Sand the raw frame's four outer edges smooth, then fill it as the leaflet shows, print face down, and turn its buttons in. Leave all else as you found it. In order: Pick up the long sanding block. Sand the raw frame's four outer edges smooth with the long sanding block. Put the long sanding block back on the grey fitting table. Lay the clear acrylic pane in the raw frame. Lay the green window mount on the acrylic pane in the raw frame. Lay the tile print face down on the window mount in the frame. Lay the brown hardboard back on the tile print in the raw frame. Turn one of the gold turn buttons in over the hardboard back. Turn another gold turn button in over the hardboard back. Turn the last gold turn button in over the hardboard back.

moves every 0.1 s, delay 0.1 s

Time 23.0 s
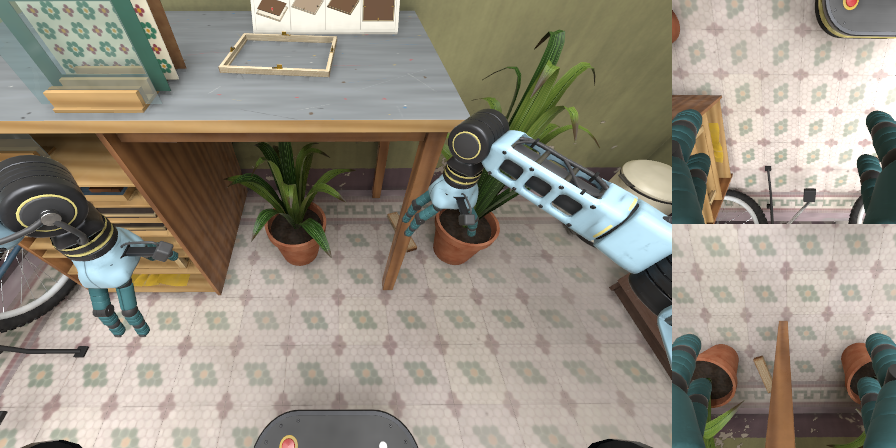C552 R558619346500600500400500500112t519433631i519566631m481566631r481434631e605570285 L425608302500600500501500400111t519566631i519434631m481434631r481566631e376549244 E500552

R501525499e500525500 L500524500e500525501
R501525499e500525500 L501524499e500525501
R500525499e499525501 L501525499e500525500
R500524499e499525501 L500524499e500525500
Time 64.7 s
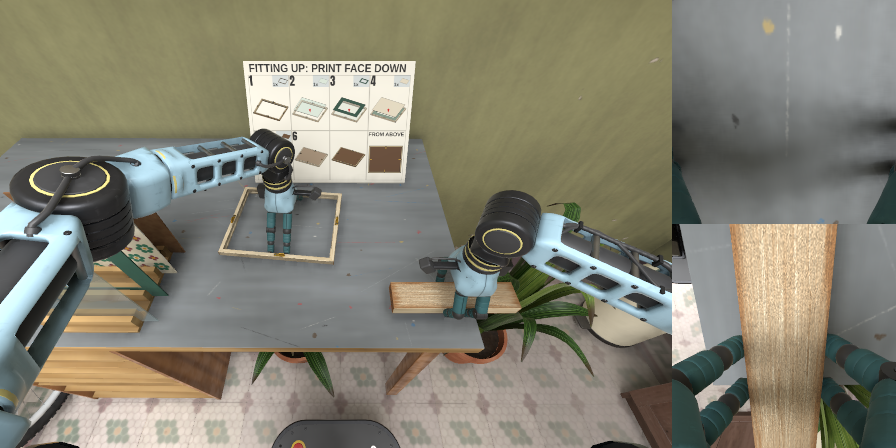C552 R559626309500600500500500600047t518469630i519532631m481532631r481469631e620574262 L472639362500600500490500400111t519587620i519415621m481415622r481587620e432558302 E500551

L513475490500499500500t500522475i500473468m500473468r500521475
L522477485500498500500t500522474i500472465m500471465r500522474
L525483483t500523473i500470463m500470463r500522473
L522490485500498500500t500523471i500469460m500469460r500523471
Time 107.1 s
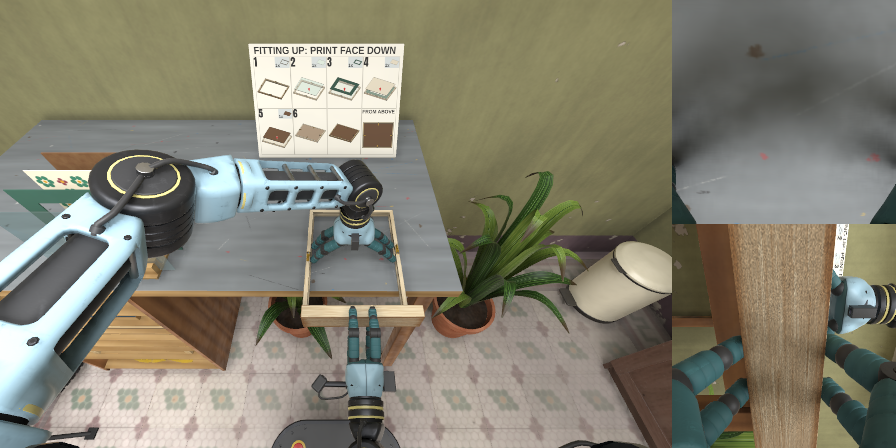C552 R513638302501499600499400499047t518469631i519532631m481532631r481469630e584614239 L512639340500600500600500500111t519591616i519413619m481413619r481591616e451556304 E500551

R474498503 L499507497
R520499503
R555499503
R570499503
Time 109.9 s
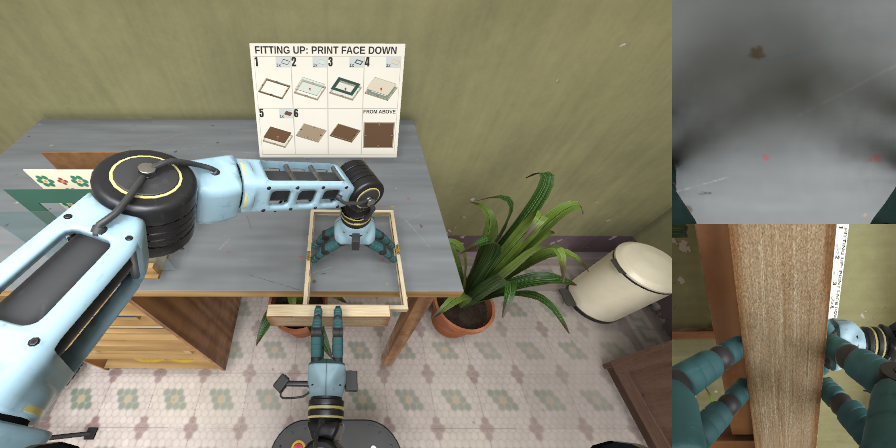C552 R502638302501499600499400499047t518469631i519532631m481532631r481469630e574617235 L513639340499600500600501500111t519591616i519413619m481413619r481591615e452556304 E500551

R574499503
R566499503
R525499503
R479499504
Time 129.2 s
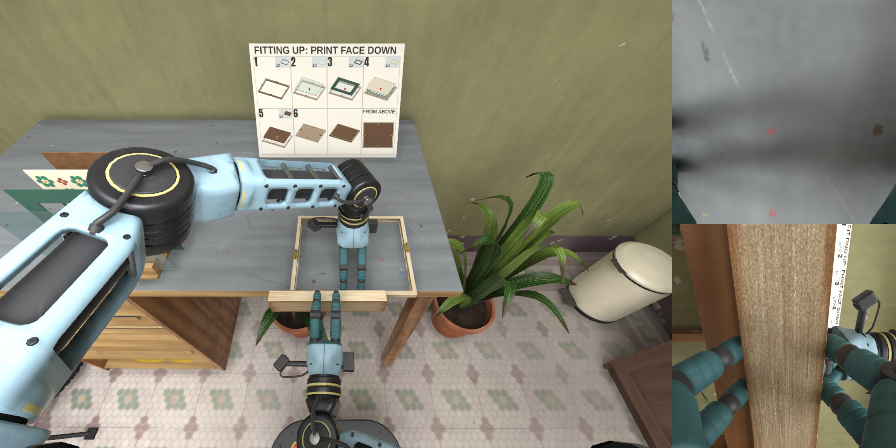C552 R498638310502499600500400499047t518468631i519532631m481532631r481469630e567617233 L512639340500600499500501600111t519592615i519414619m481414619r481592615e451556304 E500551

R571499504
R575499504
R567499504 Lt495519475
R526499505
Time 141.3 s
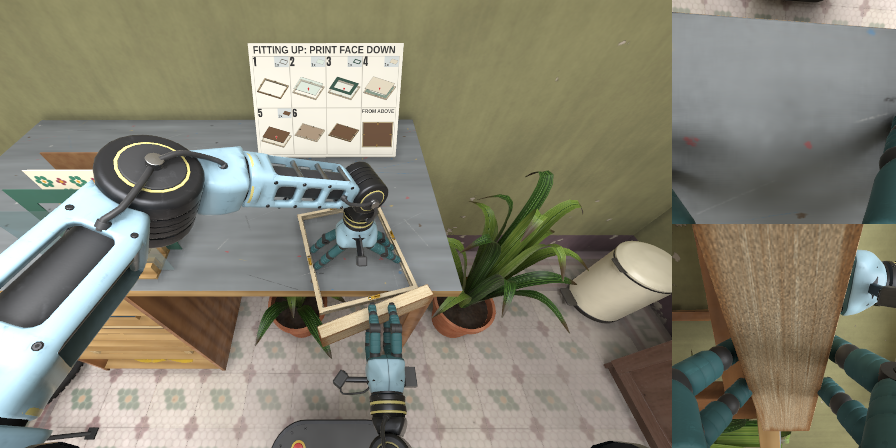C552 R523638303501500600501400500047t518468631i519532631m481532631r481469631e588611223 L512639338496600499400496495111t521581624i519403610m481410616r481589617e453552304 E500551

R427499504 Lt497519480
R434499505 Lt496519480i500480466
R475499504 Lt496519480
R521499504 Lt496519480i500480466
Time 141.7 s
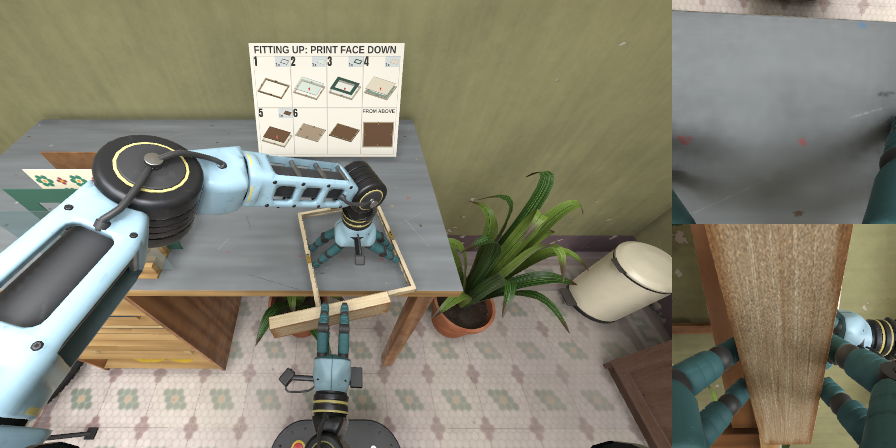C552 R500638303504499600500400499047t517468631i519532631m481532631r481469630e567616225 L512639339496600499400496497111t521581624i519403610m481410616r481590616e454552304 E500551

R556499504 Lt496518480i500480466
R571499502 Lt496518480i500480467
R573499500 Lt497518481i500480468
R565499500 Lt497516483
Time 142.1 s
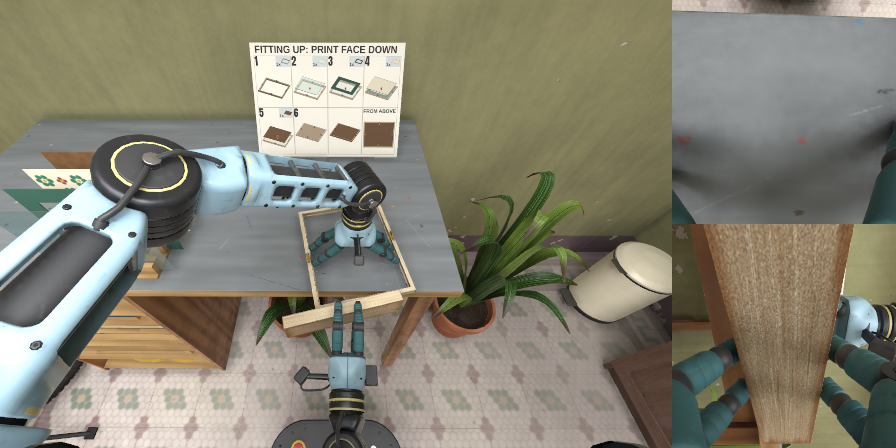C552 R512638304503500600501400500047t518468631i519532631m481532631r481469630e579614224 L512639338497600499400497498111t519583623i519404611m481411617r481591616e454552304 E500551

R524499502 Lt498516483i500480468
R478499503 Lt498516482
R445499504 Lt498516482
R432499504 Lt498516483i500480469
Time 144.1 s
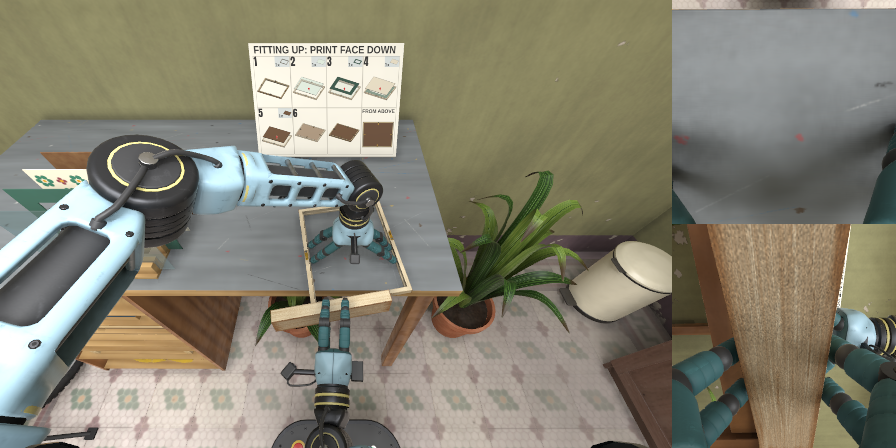C552 R500638306504499600500400499047t517468631i519532631m481532631r481469630e567617226 L511639340498600500400498502111t517583623i519404612m481411617r481591615e453552304 E500551

R554499504 Lt504515482
R572499503 Lt504516482
R575499502 Lt504516482i500483475
R566499500 Lt505516482
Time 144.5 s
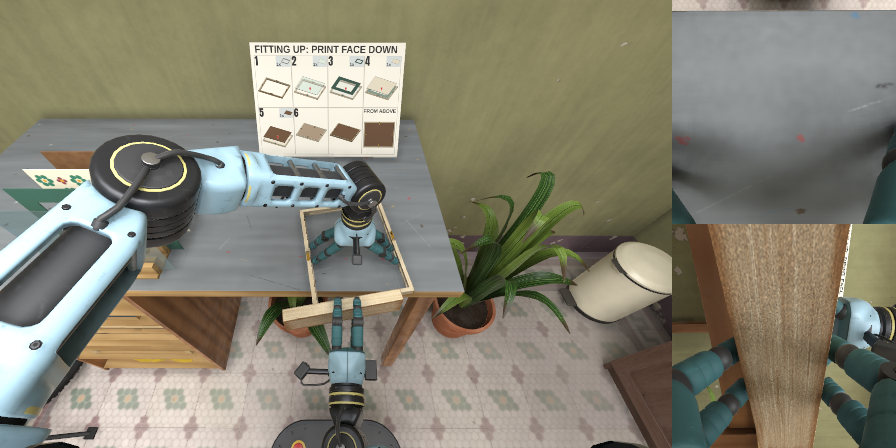C552 R512638306502500600501400500047t517468631i519532631m481532631r481469630e578615224 L512639339498600500400498501111t517583623i519404611m481411617r481591615e454552303 E500551

R525499501 Lt505515483i500484476
R479499502 Lt505515482
R445499503 Lt505515482
R432499504 Lt506515483i500484477
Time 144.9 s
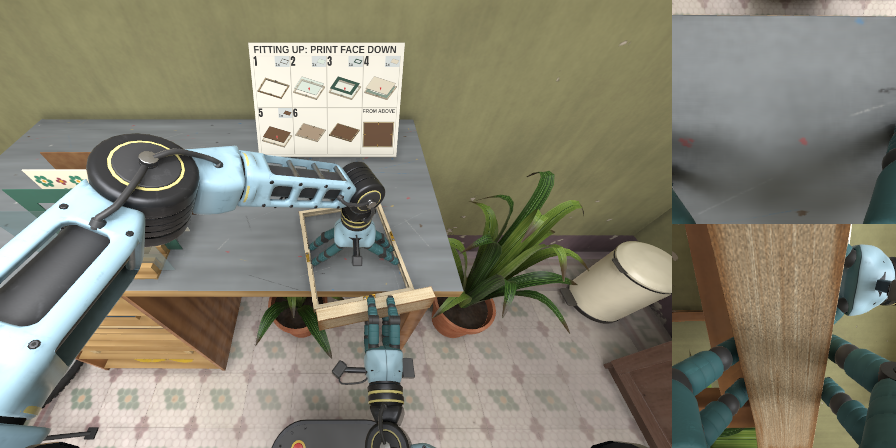C552 R523638307502500600501400500047t517468631i519532631m481532631r481469630e587611224 L512639338498600500400498501111t517583623i519404611m481411617r481591615e453552304 E500551

R429499505 Lt506515482
R436498507 Lt506515482
R475498507 Lt506515482i500485477
R522499507 Lt507515482i500485478
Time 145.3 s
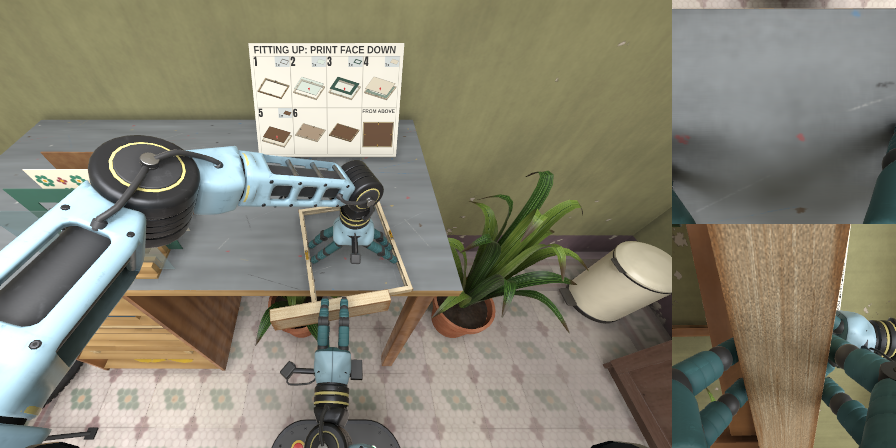C552 R500638306503499600500400499047t517468631i519532631m481532631r481469630e567617227 L511639340498600500400498502111t517583623i519404611m481411617r481591615e453552304 E500551

R557499506 Lt507515482i500485478
R572499504 Lt507515483i500486479
R574499501 Lt507515482
R566499500 Lt507515482i500486479
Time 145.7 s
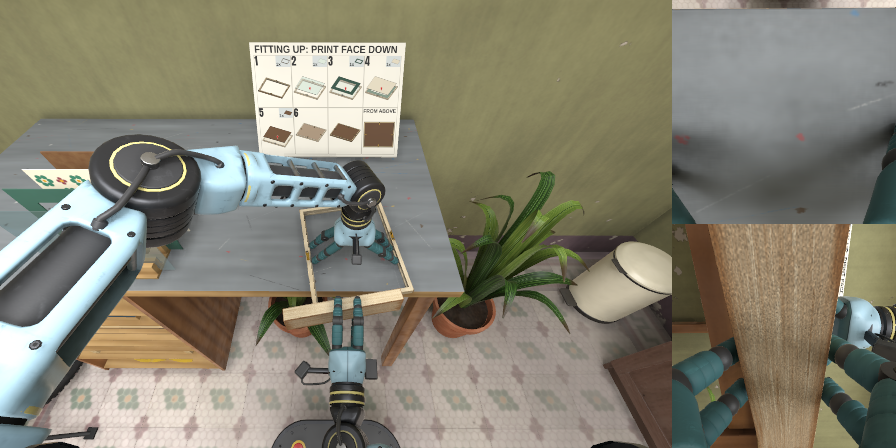C552 R512638306502500600501400500047t517468631i519532631m481532631r481469630e578615224 L512639339498600500400498502111t517583623i519404611m481411617r481591615e454552303 E500551

R525499501 Lt507515483i500486480
R479499502 Lt507515482i500487480
R445499504 Lt507515482i500487480
R431499504 Lt506515482i500487480r500526457
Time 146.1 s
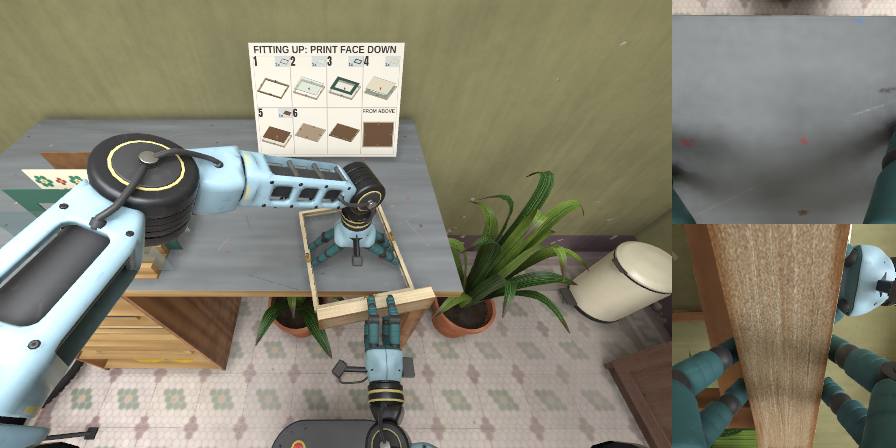C552 R523638307502500600501400500047t517468631i519532631m481532631r481469631e587611224 L512639338498600500400498501111t519583623i519404611m481411617r481592615e453552304 E500551

R429498505 Lt506515482i500487481
R436498507 Lt506515482i500488481
R475498507 Lt506515483i500488482
R521499506 Lt505515482i500488481
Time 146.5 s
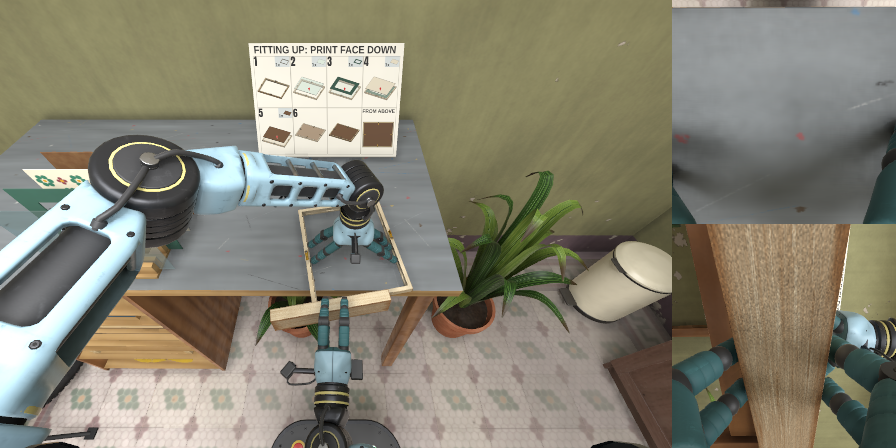C552 R500638306503499600500400499047t517468631i519532631m481532631r481469630e567617227 L511639340498600500400498502111t520583623i519405612m481412617r481592615e453552304 E500551

R557499505 Lt505516481i500487481
R572499503 Lt504516481i500488481
R575499501 Lt504515483i500488482
R566499500 Lt504515483i500489483
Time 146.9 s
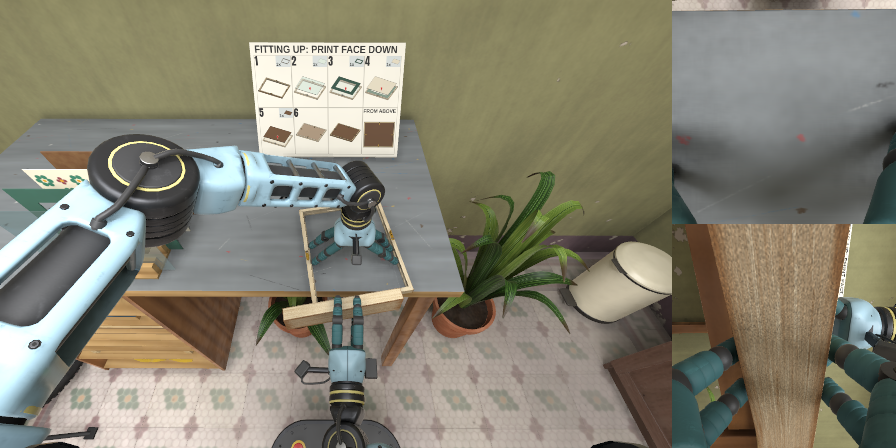C552 R512638307502500600501400500047t517468631i519532631m481532631r481469631e578615224 L512639339498600500400498502111t520584622i519405612m481412618r481592614e453552303 E500551

R525499502 Lt503515483i500489483
R479499503 Lt503515483i500490484
R445499504 Lt503515482i500490484
R432499504 Lt503515483i500491485
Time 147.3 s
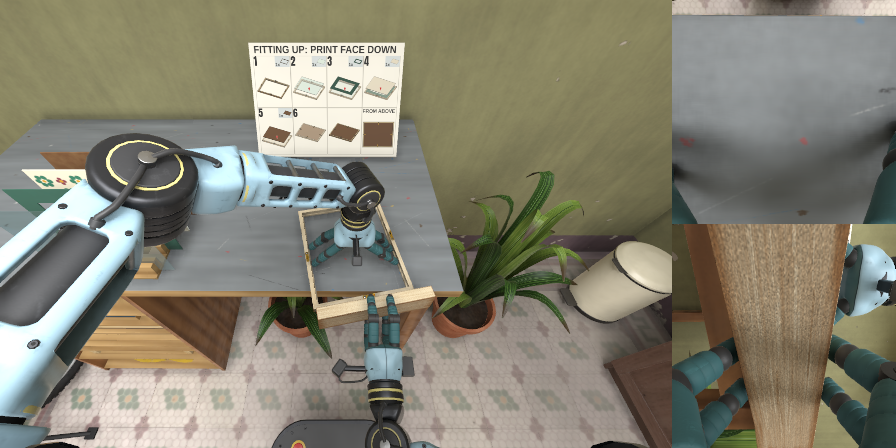C552 R523638308502500600501400500047t518468631i519532631m481532631r481469631e587612224 L512639338498600500400498501111t520584623i519405612m481412618r481592615e453552304 E500551

R429499505 Lt502515483i500491485
R437498507 Lt502515483i500491485
R476498508 Lt502515483i500491485
R517498506 Lt502515483i500490484
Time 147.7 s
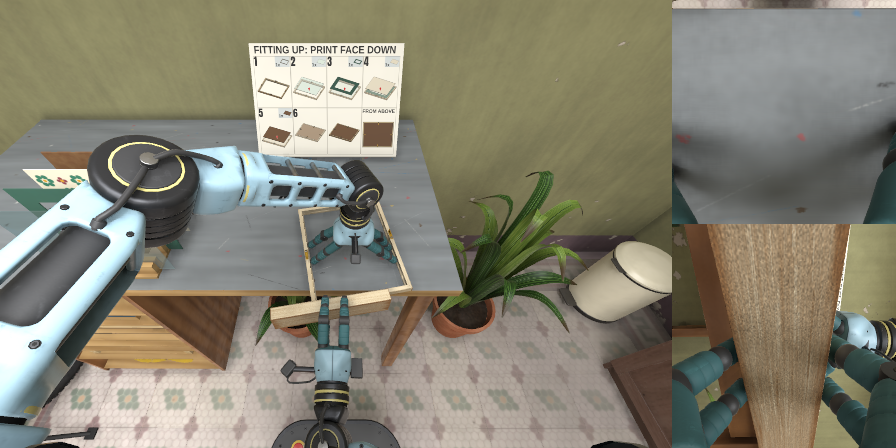C552 R500638307503499600500400499047t517468631i519531631m481532631r481469630e567617227 L511639340498600500400498502111t519584622i519405613m481412618r481592615e453552304 E500551

R532499507 Lt502515483i500490484
Lt502515483i500490484
R510499505 Lt502515483i500490484
Lt502515483i500490484
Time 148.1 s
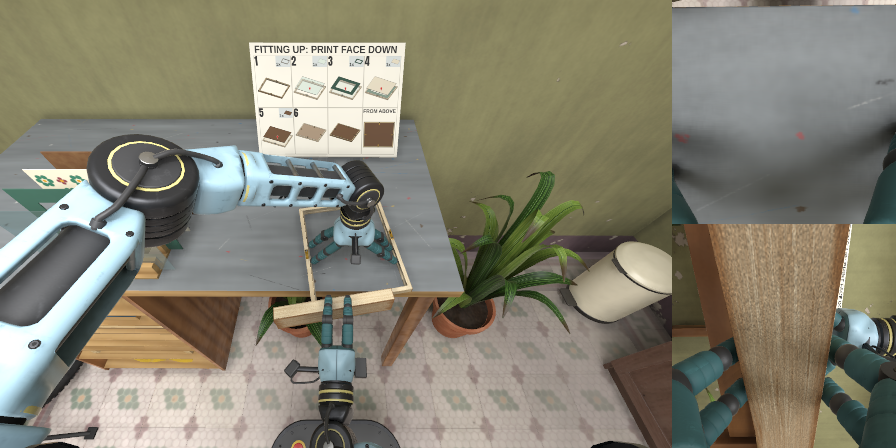C552 R504638307502500600501400500047t517468631i519532631m481532631r481469630e572616225 L512639339498600500400498502111t519584622i519405613m481412618r481592615e453552304 E500551

R503499505 Lt501515483i500490484
R507499505 Lt501515483i500490484
R527499505 Lt501515483i500490484
R551499504 Lt501515483i500490484
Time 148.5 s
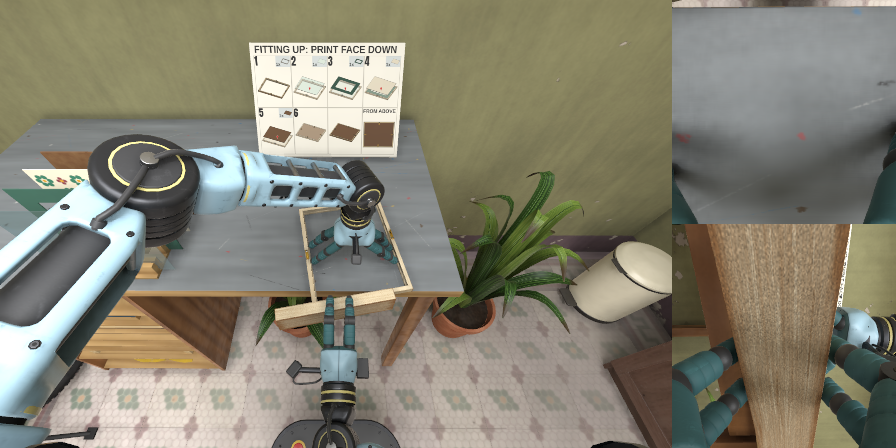C552 R505638307502500600500400500047t518468631i519531631m481532631r481468631e573616225 L512639339498600500400498502111t519584622i519405613m481412618r481592615e454552304 E500551

R568500503 Lt501515483i500490485
R570499501 Lt501515483i500490484
R550499499 Lt501515483i500490484
R526499499 Lt500515483i500490484
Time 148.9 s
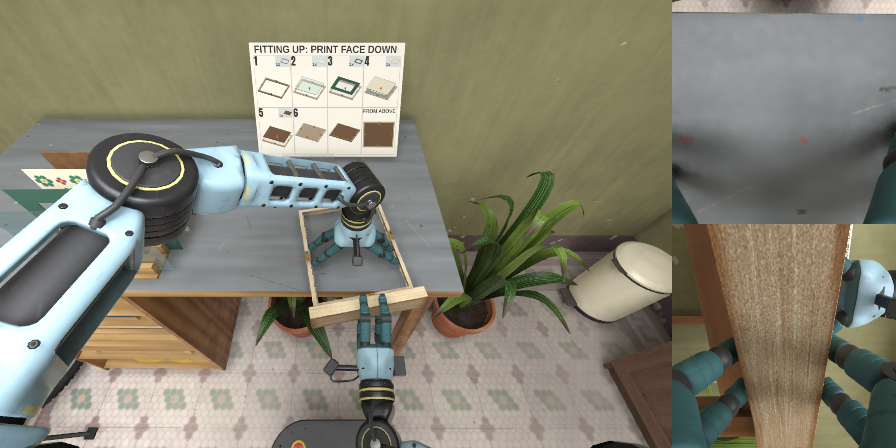C552 R524638308501500600501400500047t518468631i519532631m481532631r481468631e589611224 L512639338498600500400498500111t519584622i519405613m481412618r481592615e453552304 E500551

Lt500515483i500490484
Lt500515483i500490484
Lt500515483i500490484
R501499497 Lt500515483i500490484
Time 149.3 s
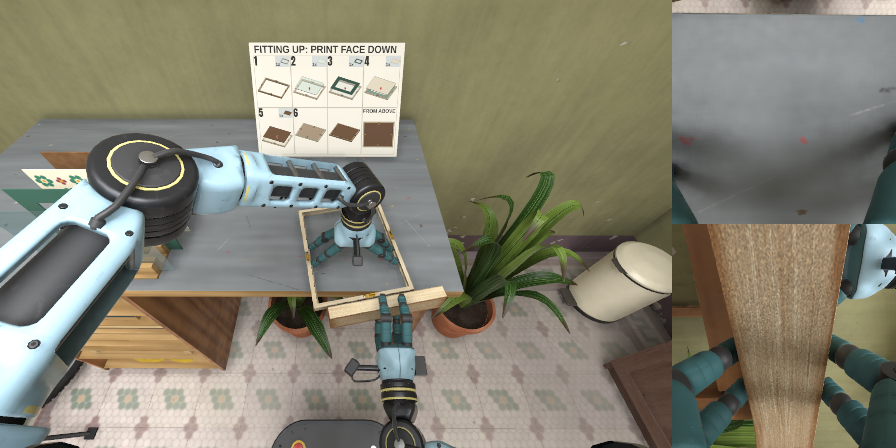C552 R530638308502500600501400500047t518468631i519532631m481532631r481468631e594609224 L512639338498600500400498500111t519584622i519405613m481412618r481592615e453552304 E500551

R500499486 Lt500515483i500490484
R500499472 L500506497t500515482i500490484
R500499459 L500502497t500515482i500490484
R500499453501499499500 L500497497t499515483i500490484
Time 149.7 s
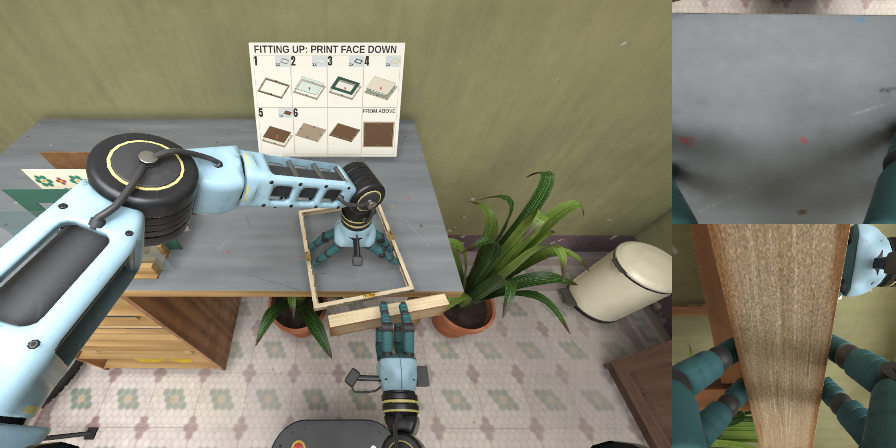C552 R530637302502500600501400500047t518468631i519532631m481532631r481468631e594608222 L512639338498600500400498500111t519584623i519405613m481412618r481592615e453552303 E500551

R500500453 L500493497500499498500t499515483i500490485
R499499458 L499489498t499516483i500491485r500526458
R499499471 L498490499t499516483i500491485
R499500485500500500500 L499494499500500499500t499516483i500491485
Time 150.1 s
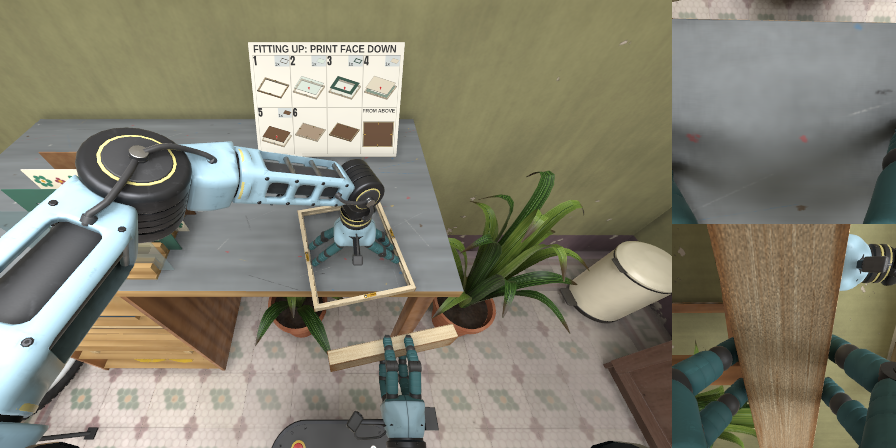C552 R530637286501500600500400500047t518468631i519532631m481532631r481468631e596605215 L512637338499600500400499499111t519583623i519405612m481412618r481592615e452550304 E500551

Lt499516483i500491485
Lt499516483i500491485
Lt499515483i500491485
R499499499 Lt499515483i500491485
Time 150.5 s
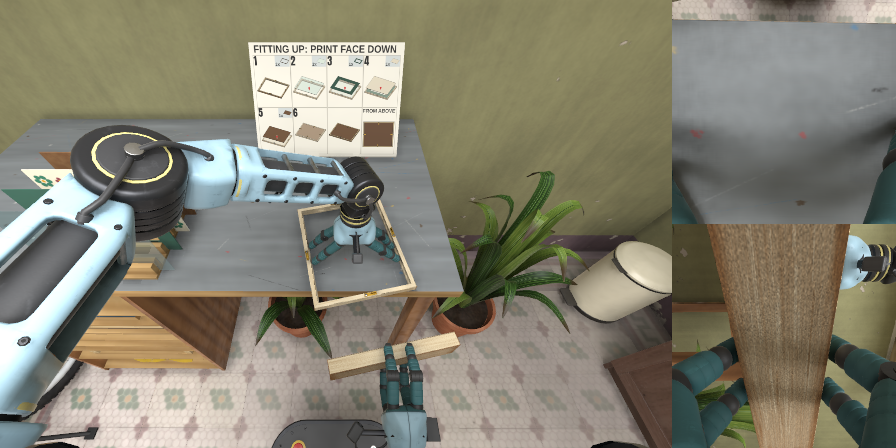C552 R530637284501500600500400500047t518468631i519532631m481532631r481468631e597604214 L512636338500600500400500499111t519584623i519405612m481412617r481592615e451550304 E500551

L499499499500502500500t499515483i500491485
L499499499500512500500t499515483i500491485
L499500498500521500500t499515483i500491485
L499503494500519500500t499515483i500491485
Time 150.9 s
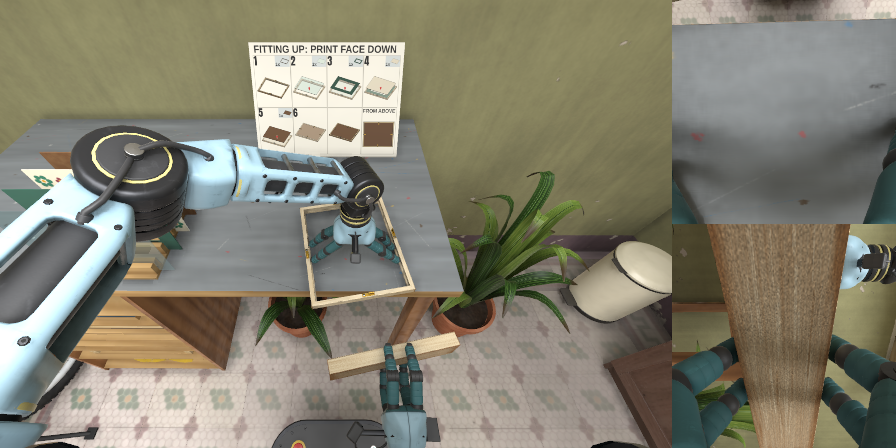C552 R530637284501500600500400500047t518468631i519532631m481532631r481468631e597604214 L512636338500600500400500507111t518584622i519405612m481412617r481592615e451550304 E500551

L500507489500511501500t500515483i500491485
L500509488t500515483i500491485
L500509489t500515483i500491485
L499506494t500515483i500491485
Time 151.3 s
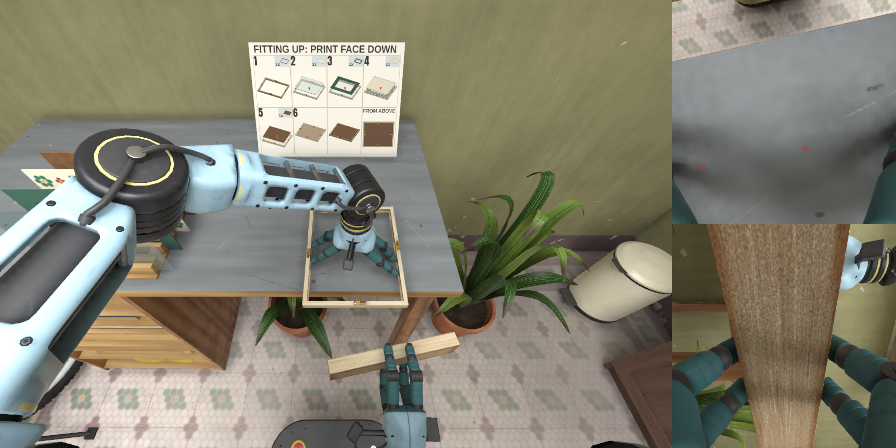C552 R530637284501500600500400500047t518468631i519532631m481532631r481468631e597604214 L512638335499600499402499521111t518584622i519405612m481412617r481592615e451551304 E500551

L499504496500498500500t500508490i500500497m500486485r500512487
L499501498500492499500t500506493i500505502m500499498r500500499
L499498498500485498500t500498499i500512508m500502501r500489507
L499496500500483499500t500496502m500507504r500488508
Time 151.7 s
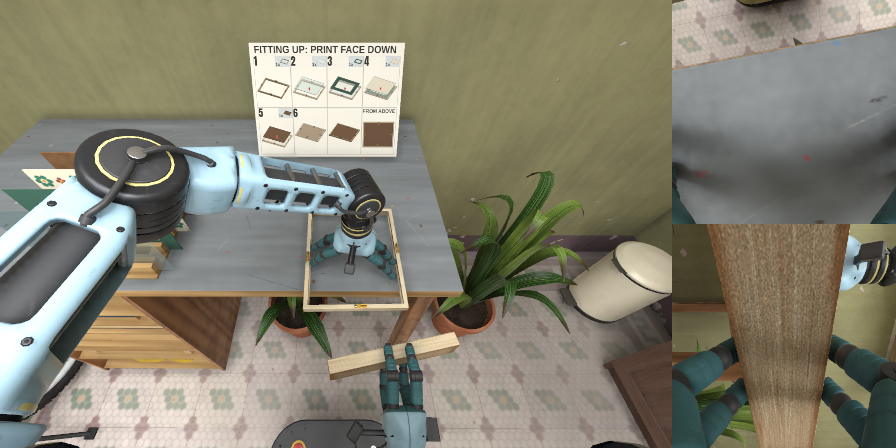C552 R530637284501500600500400500047t518468631i519532631m481532631r481468631e597604214 L512639334499600500401499516111t518585619i519413618m481413619r481591615e451551304 E500551

L500494501500486499500t500495503i500505503m500505502r500494503
L500497509500491499500i500504502m500504502r500496502
L501500517t500505497i500496498m500496497r500504497
L501503516
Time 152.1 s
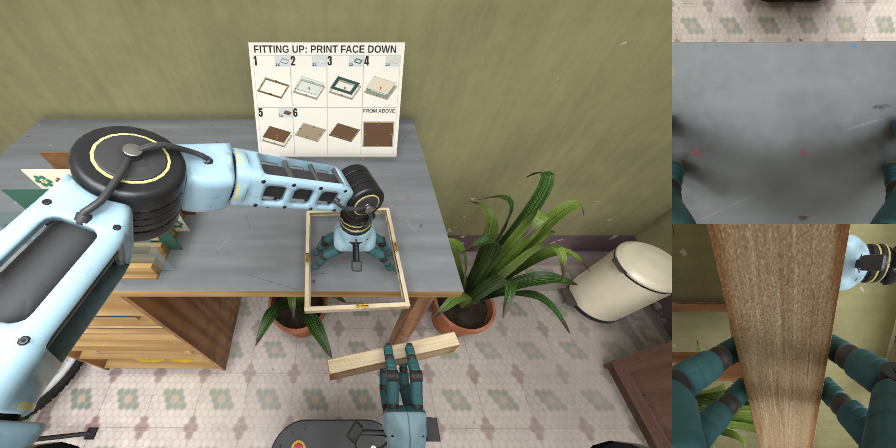C552 R530637284501500600500400500047t518468631i519532631m481532631r481468631e597604214 L512638336500600500400500501111t518580622i519419621m481418621r481582621e450550304 E500551

R499500501 Lt500506496m500495497r500505497
R497500509500504500500 L500502502t500510493i500490493m500490493r500511493
R494499519500508500500 L499501500i500492494
R492499529500512500500 L499501499m500492494
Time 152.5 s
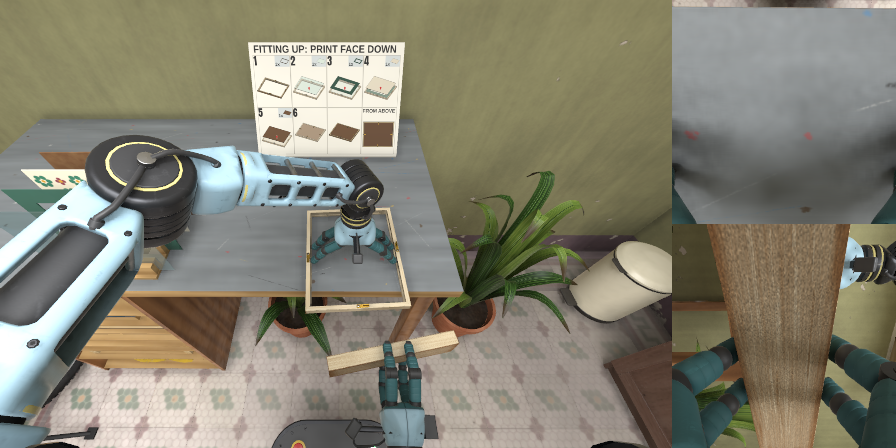C552 R530637285502500600500400500047t518468631i519532631m481532631r481468631e596604214 L513639339500600499400500500111t518588617i519411617m481413618r481588618e452552303 E500551

R490499534500514500500 L498502499t501507493i500493494m500490492r500505495
R492500534500512500500 Lt501509492i500492493m500489490r500506494
R494499529499509500500 Lt501510491i500491492m500488489r500507493
R496499522499505500500 L499505499t501511490i500490491m500487487r500508492
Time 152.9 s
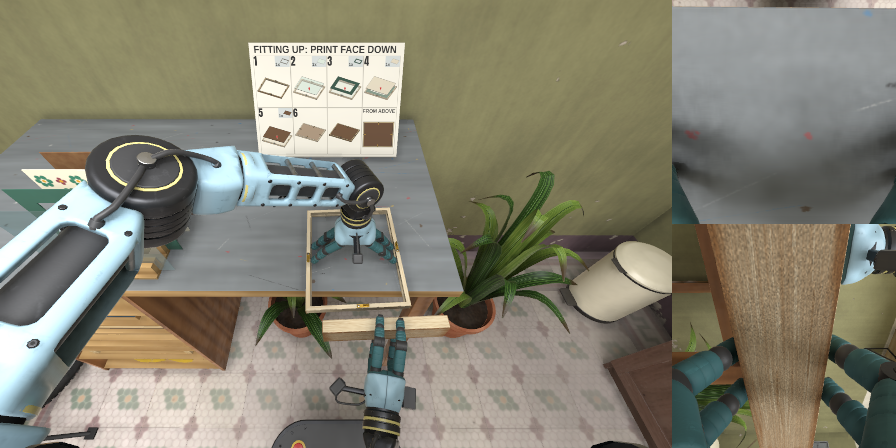C552 R528638298518499598500400499047t518468631i519532631m481532631r481468631e585611217 L513639339500600500400500500111t518588618i519411618m481413619r481590617e453552304 E500551

R498499516 L499507499t501512488i500489489m500485485r500509491
R499499509 L499508499t501513487i500488488m500484484r500509490
Lt501514485i500487486m500483481r500510488
Lt501515484i500486485m500482480r500511488
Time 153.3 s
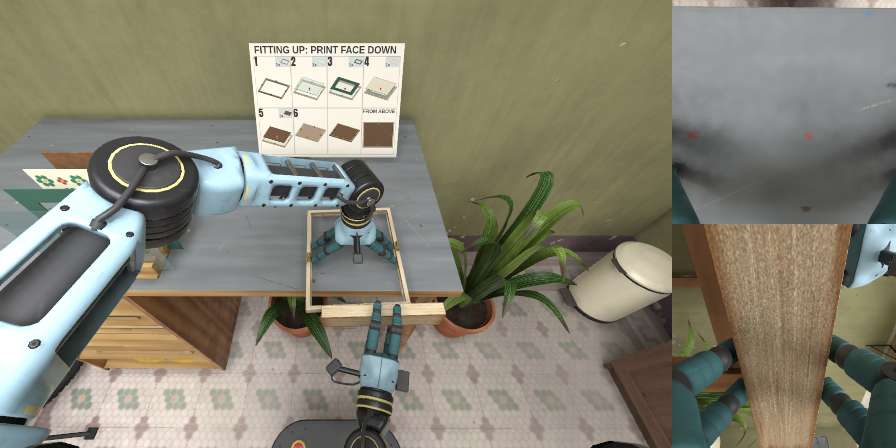C552 R527637303521500598500400500047t518468631i519531631m481532631r481468631e581613220 L513639340501600500400501500111t518588618i519411618m481413620r481590617e453553304 E500551

Lt501516483i500485484m500480478r500511488
Lt501516481i500484482m500479476r500512486
R500500502 Lt501517480i500483481m500478474r500512485
R502500503 Lt502518478i500482479m500477472r500513484
R501500503 Lt502519477i500481477m500476470r500513483
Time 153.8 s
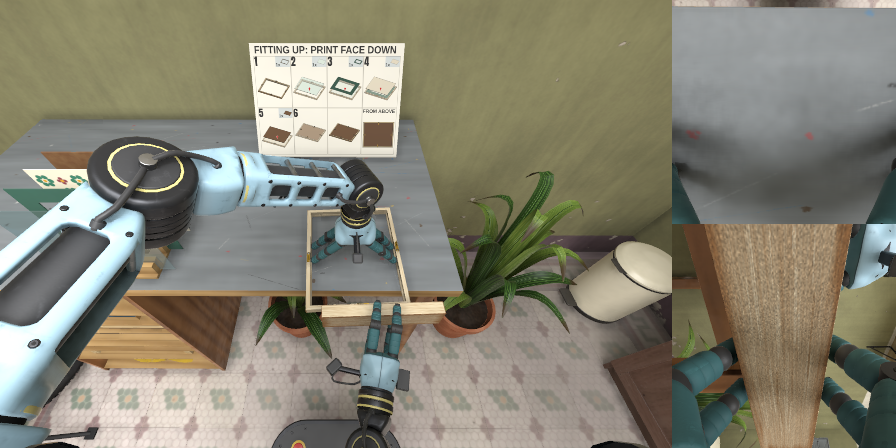C552 R527637304521500598500400500047t518468631i519531631m481532631r481468631e581613220 L513639340501600500400501500111t518589618i519412619m481413620r481591617e453553304 E500551

R481500503 Lt502518478i500481476m500475468r500514482
R456500503 Lt502517479i500480475m500474467r500514481
R437499502 Lt502517480i500479473m500473464r500515480
R437498502 Lt502516481i500478472r500515479
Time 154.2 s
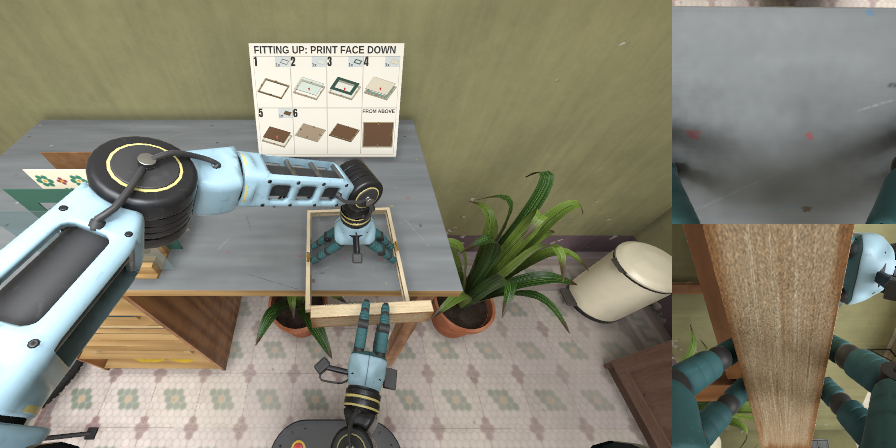C552 R519638304521500598500400500047t518468631i519531631m481532631r481468631e576614221 L513639340501600500400501500111t518589618i519412619m481413620r481591617e452553304 E500551

R475498503 Lt502515482i500478471m500473464r500514480
R520499505 Lt502514483i500479472m500473464r500514480
R554500505i500467488 Lt502513484m500473464r500514480
R562499506 Lt502513484i500480473r500515479
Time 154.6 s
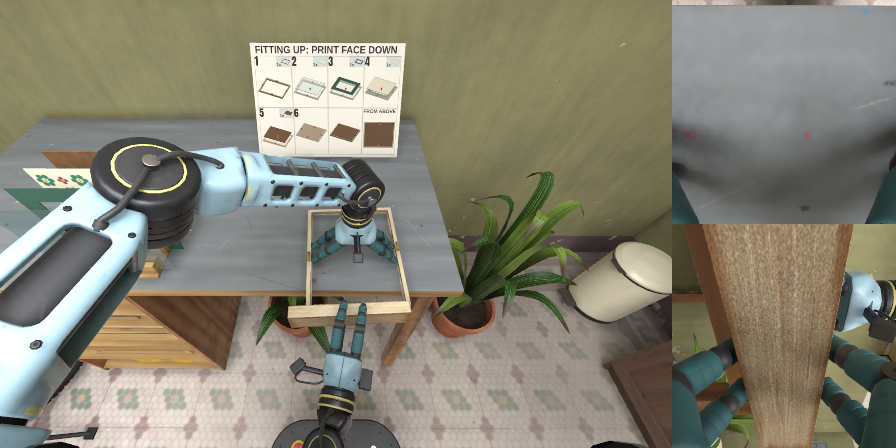C552 R514638304520500598500400500047t518468631i519531630m481532631r481468631e568616222 L513639340500600500400500501111t518587619i519410617m481412619r481589618e454553304 E500551

R525499504 Lt502513484i500480474m500474464r500515479
R479499503 Lt502513484i500481474r500515479
R445500501 Lt502513484i500481475m500473464r500515479
R439499502 Lt502513484i500481475m500473463r500515479
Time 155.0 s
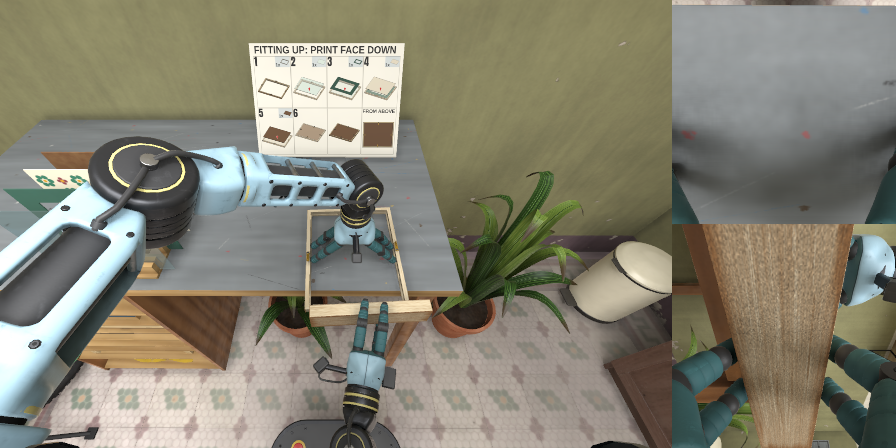C552 R519638304521500598500400500047t518468630i519531630m481532631r481468631e576614221 L512639340500600500400500501111t518587620i519410617m481412618r481589618e453553304 E500551

R475498503 Lt502513484i500482475r500515479
R521498505 Lt502513484i500482476r500515479
R555499506 Lt502513484i500482476m500473462r500516479
R563499506 Lt502513484i500483477m500473462r500516479
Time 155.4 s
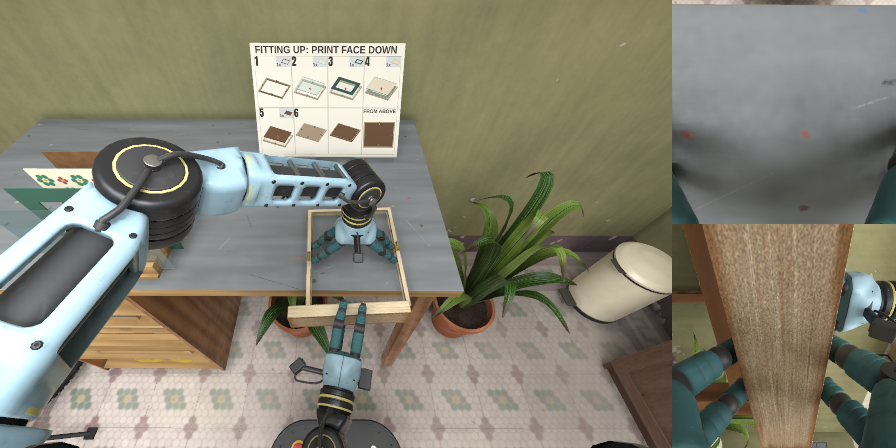C552 R514638304521500598500400500047t518468630i519531630m481532631r481468631e568616222 L513639340499600500400499501111t518587620i519410617m481411618r481589618e455553304 E500551

R526499505 Lt502513484i500483477m500472461r500516479
R480500503 Lt502513484i500483478m500472460r500516479
R445500502 Lt502513484i500484478m500472459r500516479
R438499502 Lt502513484i500484478m500472458r500516479
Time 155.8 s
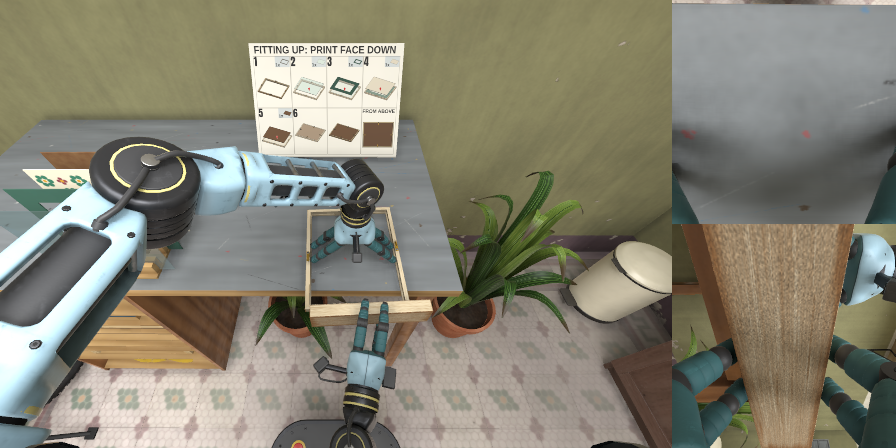C552 R519638304521500598500400500047t518468630i519531630m481532631r481468631e576614221 L512639340499600500400499500111t518587620i519410617m481411617r481589618e453553304 E500551

R474498503 Lt503513484i500484478m500471457r500516478
R521498504 Lt503513484i500485479m500471456r500516479
R555499505 Lt503513484i500485479m500471455r500516479
R562499506 Lt503514483i500486479m500471454r500516478
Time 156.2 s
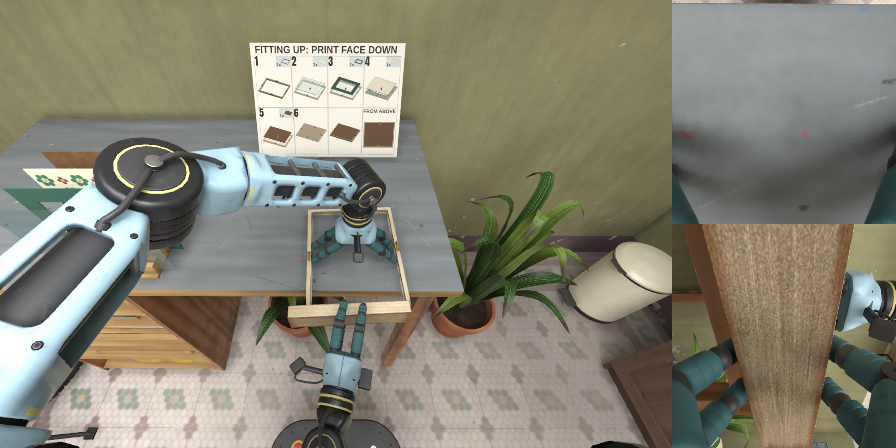C552 R514638304521500598500400500047t518468630i519531630m481532631r481468631e568616222 L513639340499600500400499501111t518586620i519409616m481411617r481588619e455553304 E500551

R525499504 Lt503514483i500486480r500516478
R479499503 Lt503514483i500486480r500516478
R445500501 Lt503514483i500486480r500516478
R438499501 Lt503514483i500486480r500516478
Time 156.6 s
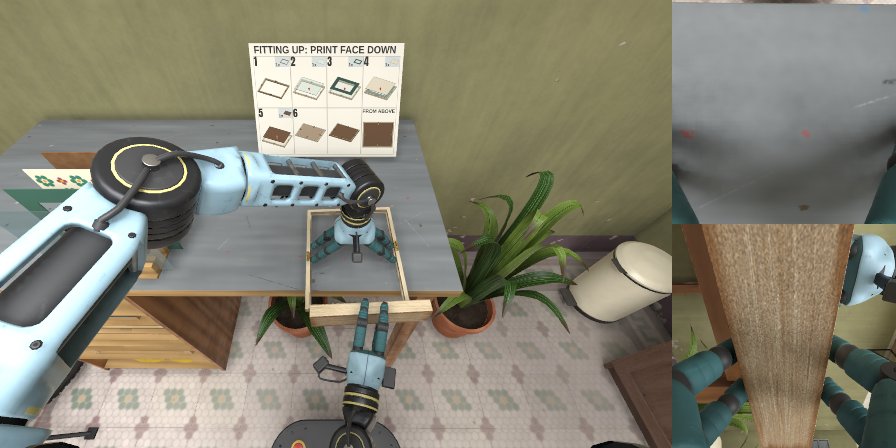C552 R519638304521500598500400500047t518468630i519531630m481532631r481468631e576614221 L512639340499600500400499500111t519586620i519409616m481411617r481588619e453553304 E500551

R475499502 Lt502514483i500486480r500516478
R522499504 Lt502514484i500486481r500516478
R556499505 Lt502514484i500486481r500517478
R562499505 Lt502514483i500487481r500517478
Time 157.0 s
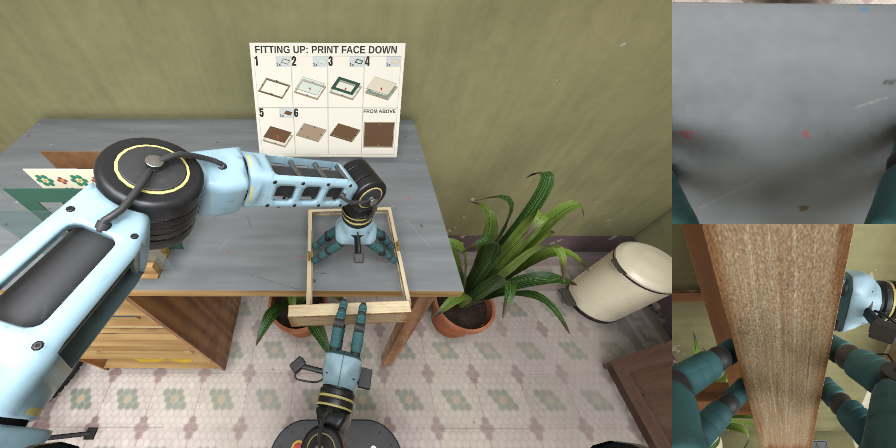C552 R514638304521500598500400500047t518468630i519531630m481532631r481468631e567616222 L513639340498600500400498500111t519585621i519409616m481410616r481587619e455553304 E500551

R524499504 Lt501515482i500487481r500518477
R479499502 Lt501515482i500487481r500518477
R445499501 Lt501515482i500487481r500517477
R438499501 Lt500515482i500487481r500517477
